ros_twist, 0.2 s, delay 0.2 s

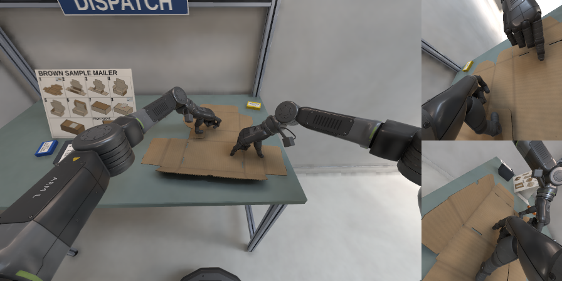R 517 -143 13, 1 4 -100, 10 99 4, 74, tips 15 -17 120, 15 99 125, 6 43 75, -10 40 66, -21 38 60. L 659 0 13, 4 -10 -99, -37 92 -10, 30, tips 16 -16 107, 16 -78 107, 6 -44 75, -10 -40 66, -22 -39 60. Base. Head -1 42. Camera 95 -2 507, 71 -1 -70, -1 -100 0

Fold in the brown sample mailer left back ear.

right_twist: {linear: {x: 0.001, y: -0.002, z: -0.001}, angular: {x: 0.00, y: 0.00, z: 0.00}}
right_gripper: {position: 0.059}
right_thumb: {thumb_x: 0.000, thumb_y: 0.000, thumb_z: 0.000}
right_index: {index_x: 0.000, index_y: 0.000, index_z: 0.000}
right_middle: {middle_x: 0.000, middle_y: 0.000, middle_z: 0.000}
right_ring: {ring_x: 0.000, ring_y: 0.000, ring_z: 0.000}
right_little: {little_x: 0.000, little_y: 0.000, little_z: 0.000}
left_twist: {linear: {x: 0.013, y: 0.081, z: 0.119}, angular: {x: 0.00, y: 0.00, z: 0.00}}
left_gripper: {position: 0.030}
left_thumb: {thumb_x: 0.000, thumb_y: 0.000, thumb_z: 0.000}
left_index: {index_x: 0.000, index_y: 0.000, index_z: 0.000}
left_middle: {middle_x: 0.000, middle_y: 0.000, middle_z: 0.000}
left_ring: {ring_x: 0.000, ring_y: 0.000, ring_z: 0.000}
left_little: {little_x: 0.000, little_y: 0.000, little_z: 0.000}
cmd_vel: {linear: {x: 0.000, y: 0.000}, angular: {z: 0.00}}
head: {pan: 0.00, tilt: 0.00}
